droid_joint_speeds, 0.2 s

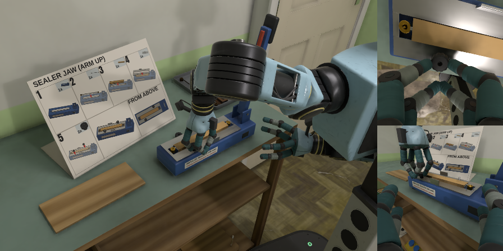R joints -28 11 -66 118 -67 -9 135, 205 196 93, 56 83 -1, 83 -56 1, 112, tips 19 -66 131, 19 66 131, -19 66 131, -19 -66 131. L joints 32 128 -56 142 -82 56 -41, 246 397 84, -1 0 -100, 45 -89 0, 18, tips 18 17 130, 19 -18 131, -19 -5 130, -19 5 130. Torso joints 651. Base. Camera -430 750 757, 71 -33 -62, -39 -92 4

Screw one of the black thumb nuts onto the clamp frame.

[0.01, 0.00, 0.00, 0.00, 0.01, 0.00, 0.00, 0.00, 0.000, 0.000, 0.000, 0.000, 0.000, 0.000, 0.000, 0.000, 0.000, 0.000, 0.000, 0.000, 0.02, 0.03, -0.03, 0.04, -0.07, -0.04, -0.22, 0.97, 0.000, 0.000, 0.000, 0.000, 0.000, 0.000, 0.000, 0.000, 0.000, 0.000, 0.000, 0.000, 0.000, 0.000, 0.000, 0.00]
